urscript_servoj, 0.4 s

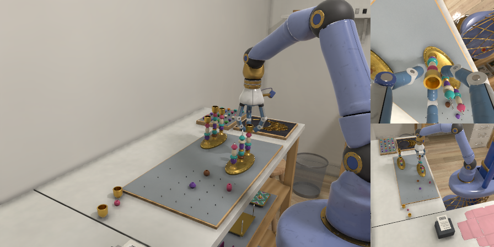R joints 41 25 5 93 -2 61 -151, 442 -289 955, 0 0 -100, -43 90 0, 34, tips 0 -25 146, 22 12 147, -21 13 146. Torso joints 480. Base. Camera 92 715 1330, 50 -80 -33, -85 -53 0
servoj([0.7097, 0.4441, 0.0838, 1.6267, -0.0416, 1.0718, -2.6339])
rq_move(194)
set_thumb([0.000, -0.025, 0.146])
set_index([0.022, 0.012, 0.147])
set_middle([-0.021, 0.013, 0.146])
set_torso([0.480])
set_base([0.000, 0.000, 0.0000])

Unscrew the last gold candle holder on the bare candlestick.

servoj([0.6707, 0.4430, 0.0312, 1.6253, -0.0164, 1.0733, -2.3838])
set_middle([-0.022, 0.013, 0.146])
